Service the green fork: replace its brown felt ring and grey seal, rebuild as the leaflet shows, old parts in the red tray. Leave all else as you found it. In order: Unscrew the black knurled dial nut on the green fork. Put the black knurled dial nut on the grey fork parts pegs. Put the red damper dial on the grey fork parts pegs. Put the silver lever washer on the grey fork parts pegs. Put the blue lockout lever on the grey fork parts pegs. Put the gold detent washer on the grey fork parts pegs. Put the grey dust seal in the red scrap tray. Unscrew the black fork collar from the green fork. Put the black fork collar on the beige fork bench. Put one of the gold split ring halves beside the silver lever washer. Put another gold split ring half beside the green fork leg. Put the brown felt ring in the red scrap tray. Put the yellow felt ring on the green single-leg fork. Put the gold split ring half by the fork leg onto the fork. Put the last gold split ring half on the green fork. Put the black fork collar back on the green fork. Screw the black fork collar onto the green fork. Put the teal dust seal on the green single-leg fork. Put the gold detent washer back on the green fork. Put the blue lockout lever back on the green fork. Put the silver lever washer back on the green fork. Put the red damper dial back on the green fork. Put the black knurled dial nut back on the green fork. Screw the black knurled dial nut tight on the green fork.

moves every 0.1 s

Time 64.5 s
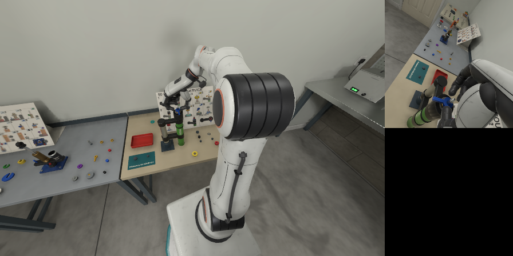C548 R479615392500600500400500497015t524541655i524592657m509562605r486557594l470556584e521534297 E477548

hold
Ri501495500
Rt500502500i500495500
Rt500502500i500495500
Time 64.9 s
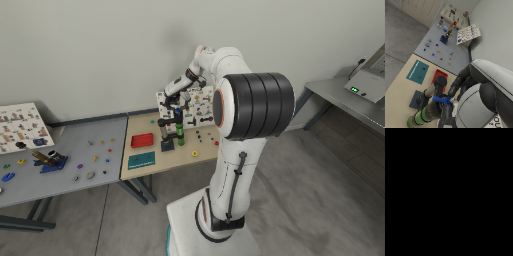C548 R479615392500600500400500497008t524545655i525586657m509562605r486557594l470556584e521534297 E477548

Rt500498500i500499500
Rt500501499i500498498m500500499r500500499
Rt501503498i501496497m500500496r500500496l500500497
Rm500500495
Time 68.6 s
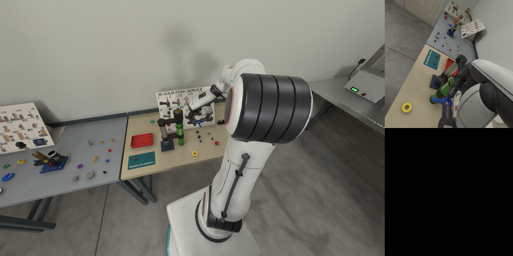C548 R507634385500600499400500499008t525545655i525585657m509564589r486561580l469560573e526534296 E477548

R505553498501501500500
R506551498501501500500
R506552498
R505552498
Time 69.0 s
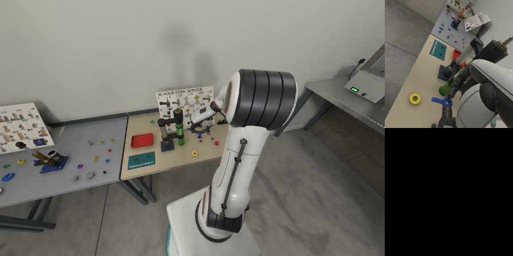C548 R510658384500600499400500501008t525545655i525585657m509564589r486561580l469560573e528537306 E477548

R505552498502501500500
R505552498
R505550499
R503543499
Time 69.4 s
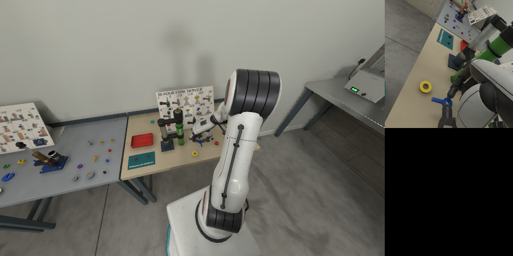C548 R512680384500600499400500501008t525545655i525585657m509564589r486561580l469560573e531542319 E477548

R501532499
R500519499
R500510499
R500503499
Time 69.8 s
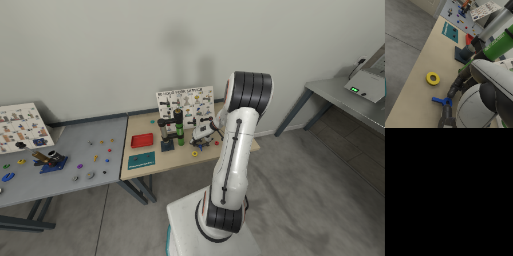C548 R512691384500600500400500502008t525545655i525585657m509564589r486561580l469560573e533546325 E477548

Rt500505498i500495498
Rt500503499i500497499m500500501
Rm500499503r500499502l501499502
Rt500502499i500498499
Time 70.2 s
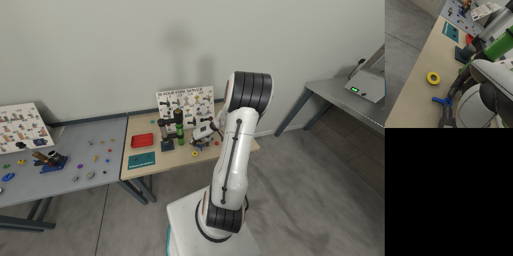C548 R512691384500600500400500502008t524545655i525585657m509563590r486561580l469559573e533546325 E477548

Rt500501500i500499500m500500499r499500500l501500500
Rt500499500i500501500r500501498l500501499
Rt500498500i500502500m500501498
Rt500497500i500503500l500500499
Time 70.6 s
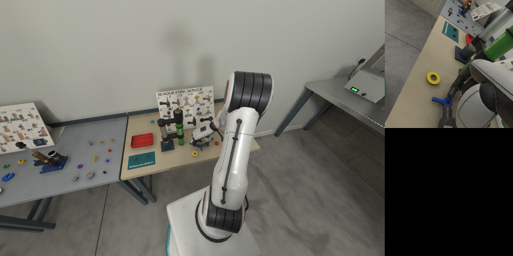C548 R512691384500600500400500502010t524544655i525586657m509564589r486561580l469560573e533546325 E477548

Rt500496500i499506500m500499506r500499502l500499502
Rt500499500m500498510r499500505l501496505
Rm500498511r500498505l501498504
Rm500500508r500496506l501498507
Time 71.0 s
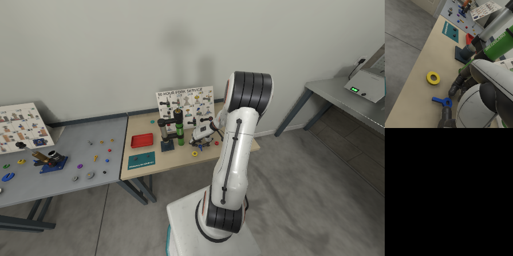C548 R512691384500600500400500502014t524541655i524591657m509561599r486560585l469556577e533546325 E477548

Rm500500505r500497506
Rm500500503r500498505l501499506
Rm500500502r500500503l501500503
R500497500r500500503
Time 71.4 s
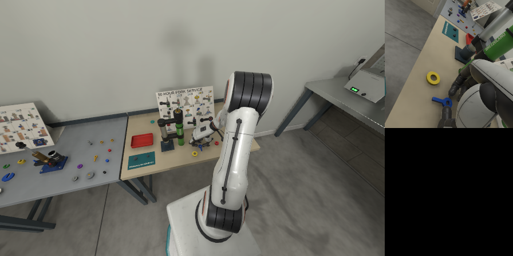C548 R512691384500600500400500502014t524542655i524592657m509561604r486556591l470555584e533546325 E477548

R500489499r500501502
R500479499
R499466499
R497455500
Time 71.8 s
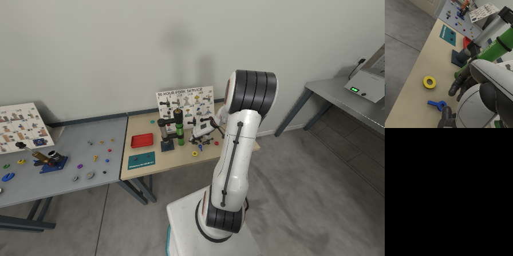C548 R512682384500600501400500501014t524542655i524592657m509561605r486557593l470556584e532543319 E477548

R495449500499500500500
R495447501
R495447501499499500500
R495448501
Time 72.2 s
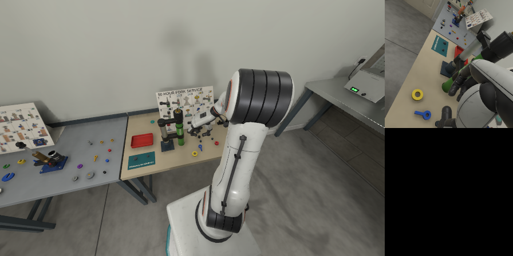C548 R510659384500600501400500501014t524542655i524592657m509561605r486557593l470556584e528536305 E477548

R494448501
R494447501
R494448501499499500500
R494448501
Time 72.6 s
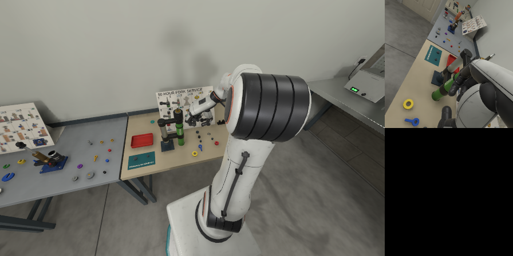C548 R507637385500600501400500500014t524542655i524592657m509561605r486557593l470556584e526534295 E477548

R495447501498499500500
R494448501
R490451502499499500500
R485453503
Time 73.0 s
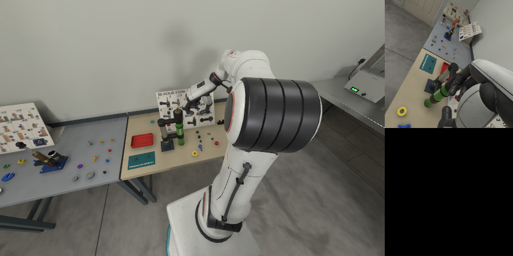C548 R504614386500600501400500499014t524542655i524592657m509561605r486557593l470556584e525533290 E477548

R477462505
R468473507499499501500
R460486509
R456497510
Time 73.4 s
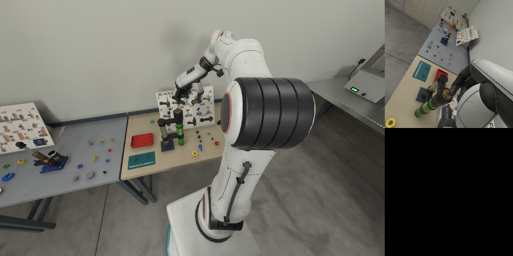C548 R491602389500600500400500498014t524542655i524592657m509561605r486557593l470556584e523533292 E477548

R461509508
R471518506
R486526503
R496531500
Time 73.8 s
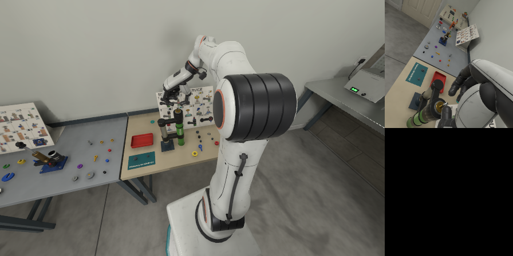C548 R479609392501600499400501497014t524542655i524592657m509561605r486557593l470556584e522534296 E477548

R501526499
R502516499
R501507499
hold
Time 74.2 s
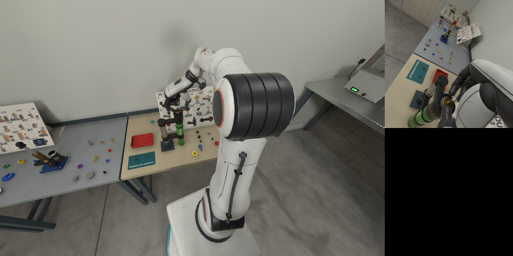C548 R479617392500600500400500498014t524542655i524592657m509561605r486557593l470556584e521534297 E477548

hold
hold
Rt500505500i501494500
hold
Ri501494500
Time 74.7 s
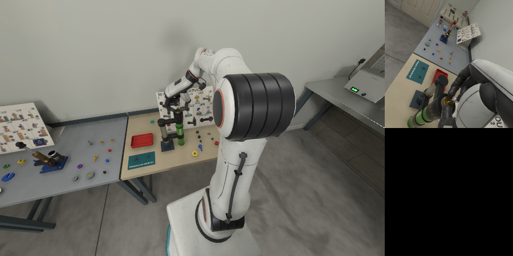C548 R479617392500600500400500498009t524544655i525588658m509561605r486557593l470556584e522534297 E477548

Rt500499499i500498499
Rt501502498i501496497m500500499r500500499l500500499
Rt501504497i501494496m500500496r500500496l500500496
Rt501506498i501493497m500500495r500500496l501500496
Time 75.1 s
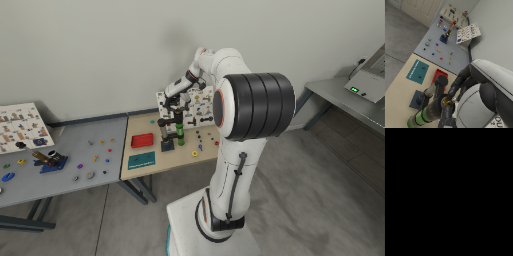C548 R478617392500600500400500498010t524544654i525587657m509562603r486557592l470556583e522534297 E477548

Rt501506498i501493497m500500495r500500496l501501496
Rt501507498i501492497m500500495r500500496l501501496
Rm500500496r500501496
Rm500500496r500501496l500501497
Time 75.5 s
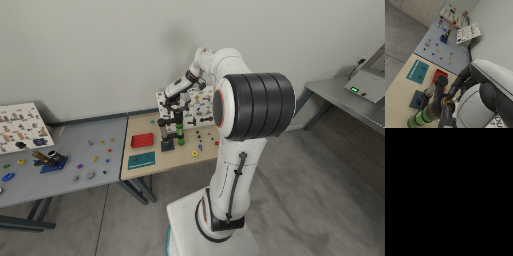C548 R478617392500600500400500498009t524544655i525587657m509562596r486557586l470557578e522534297 E477548

Rm500500496r500501496l500501497
Rm500500496r499501496l500501497
Rm500501496r499501497l500501497
Rr499502498l500501498
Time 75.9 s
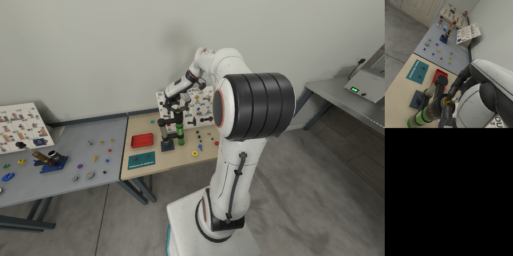C548 R478617392500600500400500498010t524544655i525587657m509562591r486558581l469558574e522534297 E477548

Rm500502498r500502498
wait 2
R501499499
R501497499
R501493499
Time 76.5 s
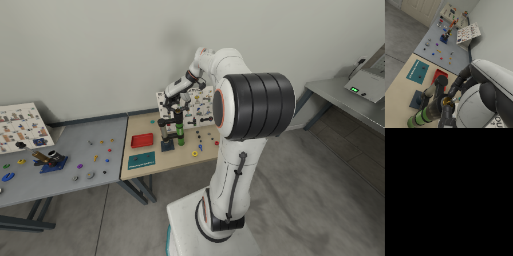C548 R479617392500600500400500498010t524544655i525587658m509564589r486560580l469559573e522534297 E477548

R501489499
R500487499t501508497i501492497r499501499l500501500
R500488499
R500488499t501505498i501495498
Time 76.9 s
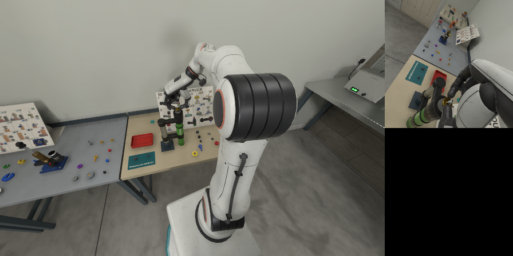C548 R478612392500600500400500498009t524544655i525585657m509564589r485561579l469560572e522534296 E477548

R501489499t501504498i501496498m500500501r500500501l501499501
R501493499m500499502r500500502l501499502
Rm500499503r500499502l501499502
Rm500499503r500499502l501499502
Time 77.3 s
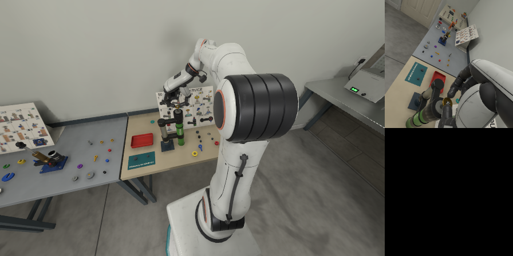C548 R479609392500600500400500498009t524544655i525585657m509563591r486560581l469559574e522534296 E477548

hold
hold
R500494499
R500488499
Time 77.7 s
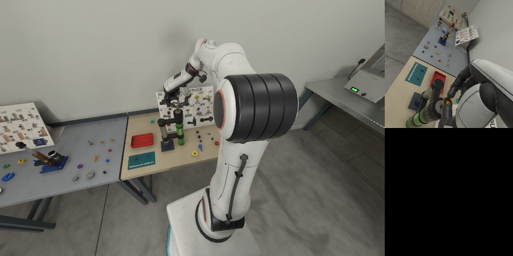C548 R478609392500600500400500498008t524544655i525585657m509563593r486559583l469558575e522534295 E477548

R501484499
R502481500
R508479501500502500500
R516481502500505500500
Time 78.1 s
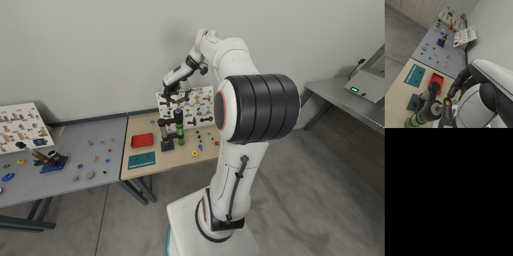C548 R480601392500600500400500499008t524544655i525585657m509563593r486559583l469558575e522534295 E477548

R526493503500507500500
R531508503499509500500
R531526503499512500500t501505498
R528538504500514499500i501495497m500501498r500501498l500501499
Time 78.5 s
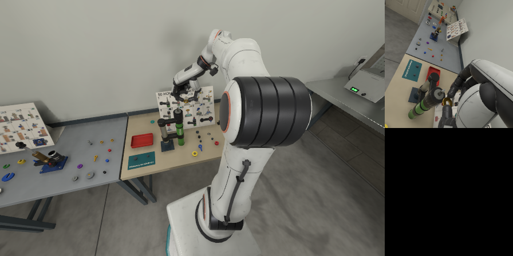C548 R492604394499600500401499513008t524544655i525585657m509563593r486559583l469558575e524533292 E477548

R525545503500515499500t501506498i501494497m500501497l500501498
R522548502501516499500t501507498i501493497r500501497l500501498
R521548502501517499500t501508497m500500498r500501498
R521547502501517499500
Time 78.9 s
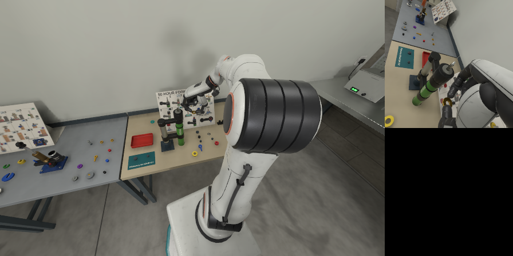C548 R502624395500600499407500536009t524544655i525585657m509564590r486560580l469559573e525533290 E477548

R521547502502517500500
R520548502502518499500l501500499
R520547502502518499500
R521547502502518499500
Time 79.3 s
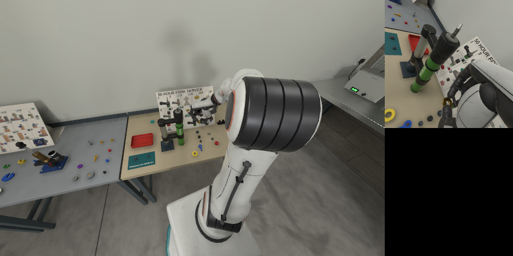C548 R511645396499600499420500560009t524544655i525585657m509563589r486561580l469559572e526533291 E477548

R521548502501517499500
R521548502501516499500
R520549502502516499500
R519548502502515499500
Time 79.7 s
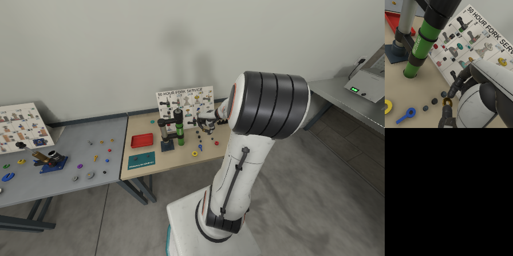C548 R520666398499600499437500578009t524544655i525585657m509563589r486561580l469559572e528535299 E477548

R518548502501513499500
R516547502501511498500
R510540500501508498500
R504530498
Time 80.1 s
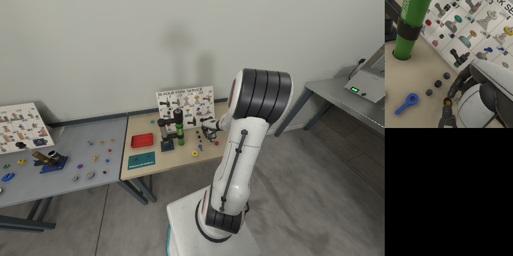C548 R526686398499600498451501587009t524544655i525585657m509563589r486561580l469559572e532540312 E477548

R501519499502501499500
R500509500
R500503500
Rt502506497i501495497
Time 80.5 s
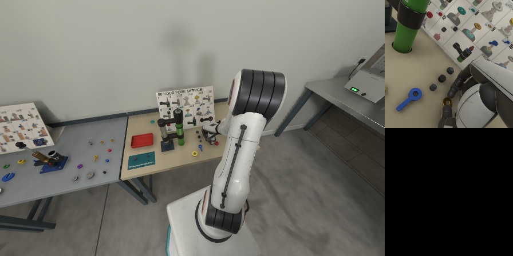C548 R527692399500600500452500588009t524544655i525585657m509563589r486561580l469559572e533542317 E477548

Rt501504498i500497498m500500501l500500501
Rm500500502r500500501l501499502
Rm500500503r500499502l501499502
Rr500499502l501499502
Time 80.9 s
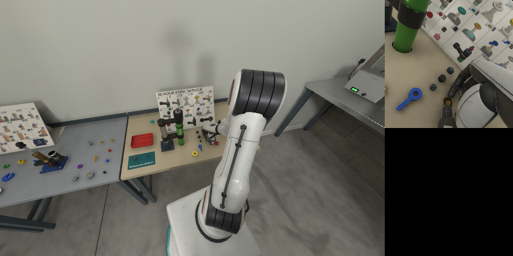C548 R527692398500600500452500588009t524544655i525585657m509563591r486560581l469558574e533542317 E477548

R499500499m500499502r499500502
hold
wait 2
Rt500502499i500498499
Rt500499500i500499500
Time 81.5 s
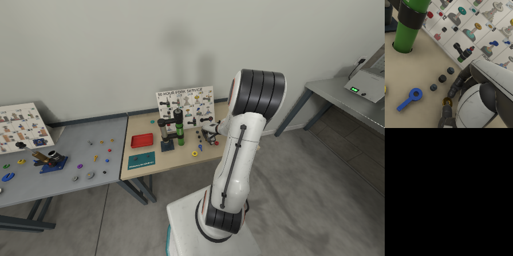C548 R526692398500600500452500588009t524544655i525585657m509562593r485560583l469558575e533542317 E477548

Ri500501500
R500499500t500498500i500502500
Rt500497500i499503500
Rt500494500i499508500m500499505r500498504l501498503
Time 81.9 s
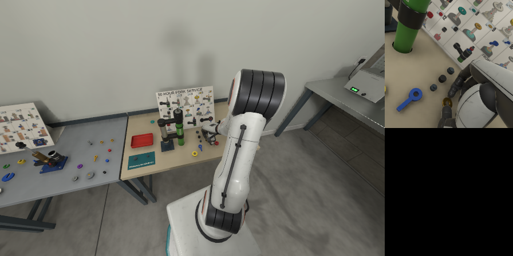C548 R526692398500600500452500588012t524542655i525587657m509562593r485560583l469558575e533542317 E477548

Ri499508500m500499508r501497505l501497504
Rt500498500m500500508r500498505l501497504
Rm500500506r500498504l501498503
Rr500500503l501500502
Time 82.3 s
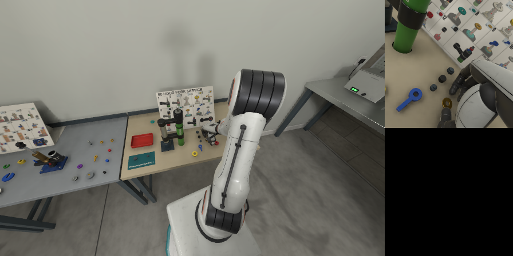C548 R526692399500600500452500588019t524538655i524595657m509562603r486557589l470554580e533542317 E477548

Rm500500502r500500503l501500502
Rr500500503l500500502
Rr500500503l500500502
Rm500500501l500501502
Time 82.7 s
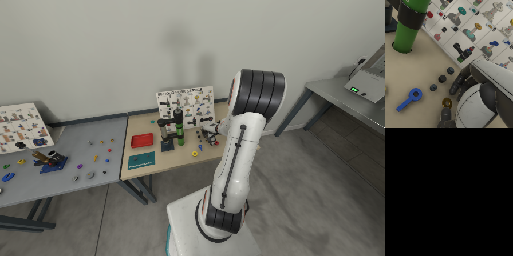C548 R526692399500600500452500588019t524538655i524595657m509561605r486557593l470554583e533542317 E477548

R500495499
R500488499
R498476499500499500500
R493463498500495500500
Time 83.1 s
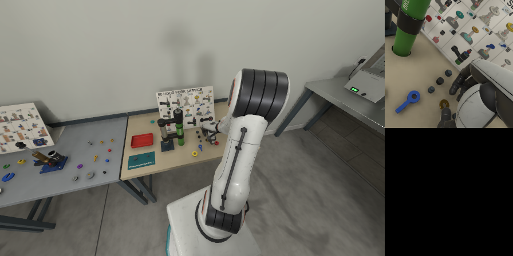C548 R526687398500600500451500587019t524538655i524595657m509561605r486557594l470555584e532539312 E477548

R488453498500492500500
R485449498499490500500
R484448497499488500500
R483450497499487500500
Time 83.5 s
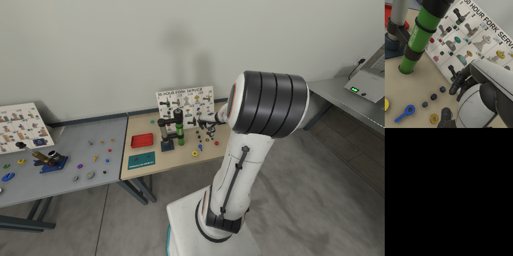C548 R520665398500600501439499579019t524538655i524595657m509561605r486557594l470555584e527534297 E477548

R482449497499487500500
R482449497498486501500
R482448498498485501500
R482449498499485501500
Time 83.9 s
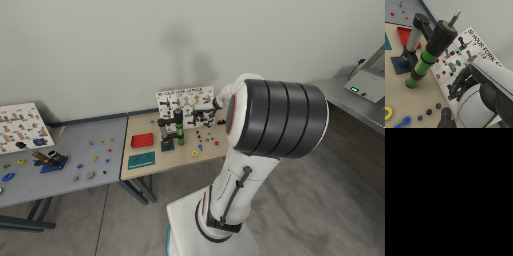C548 R512643397501600501424500565019t524538655i524595657m509561605r486557594l470555584e525533288 E477548

R482449497499485501500
R482450497498485500500
R481448498498485500500
R480450498499486501500
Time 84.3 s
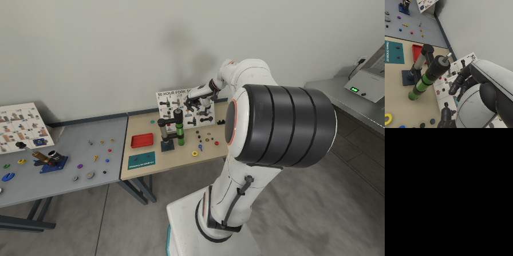C548 R504621396501600501411500546019t524538655i524595657m509561605r486557594l470555584e524532285 E477548

R477453497499487501500
R472458496498487501500
R465467495499488501500
R460482494499490500500
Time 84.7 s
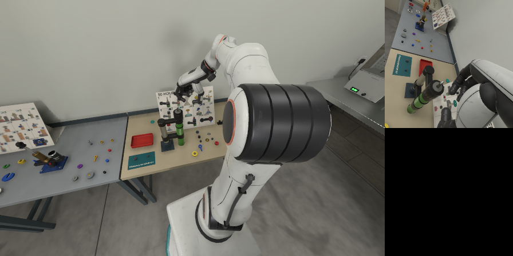C548 R492603394500600501404500529019t524538655i524595657m509561605r486557594l470555584e523532286 E477548

R461499494499492500500
R468512496499493501500
R479523497500495502500
R491533499
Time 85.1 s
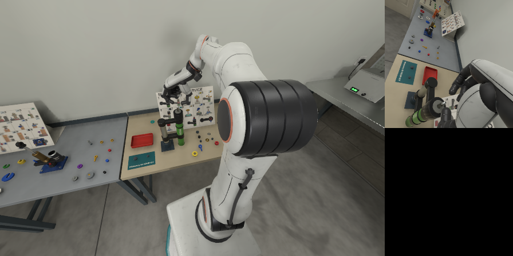C548 R479607392501600500402501519019t524538655i524595657m509561605r486557594l470555584e522533289 E477548

R499533499
R501523499500500501500
R501512499
hold
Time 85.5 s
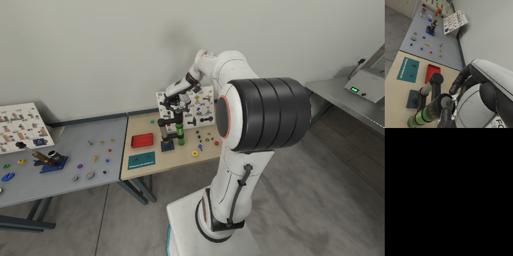C548 R478618392500600500402500518019t524538655i524595657m509561605r486557594l470555584e522533291 E477548

hold
hold
hold
Rt500503500i500497500
Rt500505500i501495500
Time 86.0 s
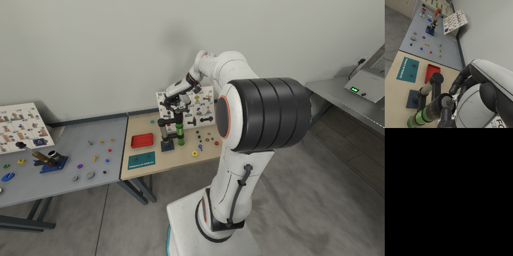C548 R478618392500600500402500518017t524540655i524594657m509561605r486557594l470555584e522533290 E477548

Ri501495500
Rt500498500i501495500
Ri500495500
Ri500495500
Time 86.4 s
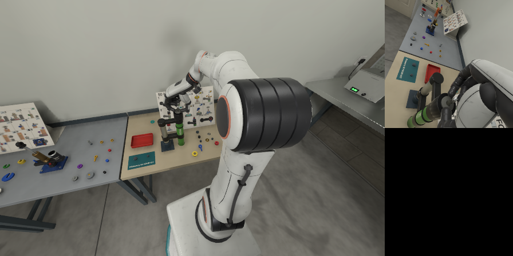C548 R478618392500600500402500518015t524539655i525588657m509561605r486557594l470555584e522533290 E477548

Rt500501499i500499499
Rt500505499i500498499m500500498r500500498l500501499
Ri500497498m500500496r500500496l501501497
Rt501506499i501496499m500499495r500500496l501501496
Rm500500495r500500496l501501496
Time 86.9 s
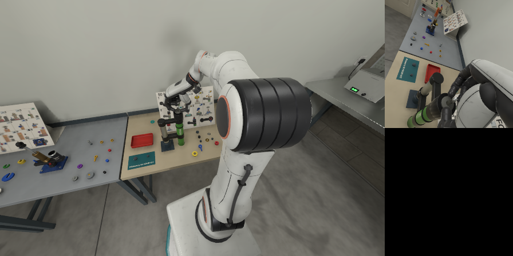C548 R478618392500600500402500518014t524540655i525588657m509561601r486557590l470556581e522533290 E477548

Rt501504499m500500495r500500496l500501497
Rt500505498m500500496r500501496l500501497
R500498500t500504498m500500496r500501496l500501497
R500493500t500505498m500501497l500501497
